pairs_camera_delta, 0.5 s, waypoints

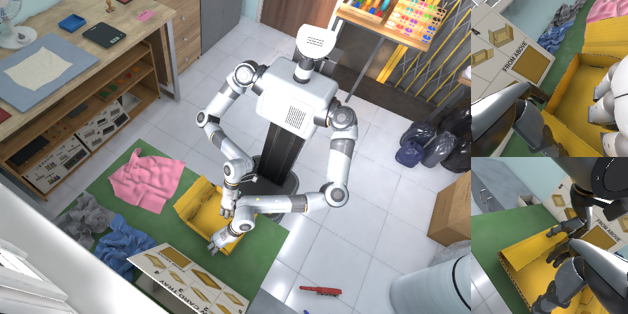R -11 219 1277, 3 39 92, -27 89 -37, 73, tips 17 -5 123, 27 83 125, 6 85 124, -16 83 121. L -50 348 1216, 8 46 88, 89 -43 14, 96, tips 17 11 121, 28 -95 126, 6 -107 124, -18 -107 121. Base. Camera 1274, 8 -53 -84

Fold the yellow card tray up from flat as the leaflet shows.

R: position x=+11 y=+2 z=-1 rotation rx=-11.1 ry=-8.1 rz=-16.0 grip=-17 thumb thumb_x=+1 thumb_y=+14 thumb_z=+0 index index_x=+0 index_y=-2 index_z=+0 middle middle_x=+0 middle_y=-4 middle_z=+0 ring ring_x=+0 ring_y=-1 ring_z=+0 | L: position x=+1 y=+3 z=+3 rotation rx=-0.2 ry=+0.0 rz=+0.2 grip=-15 thumb thumb_x=+1 thumb_y=-3 thumb_z=+0 index index_x=+0 index_y=+1 index_z=+0 middle middle_x=+0 middle_y=+0 middle_z=+0 ring ring_x=+0 ring_y=+0 ring_z=+0 | base forward=+0 left=+0 turn_left=+0.0
